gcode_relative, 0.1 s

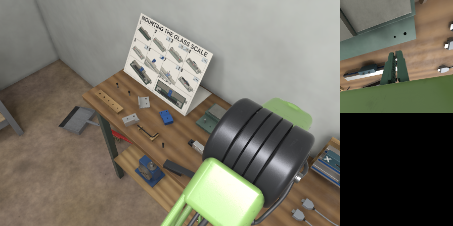R 983 169 951, 0 1 -100, 8 -100 -1, 7. Base. Camera 409 22 1851, 39 48 -78, 78 -63 0

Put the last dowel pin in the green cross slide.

G91 G1 X0.0 Y0.0 Z0.0 A0.0 B0.0 C0.0 S0.0
M100 (base) 0.1 -1.6 -0.2
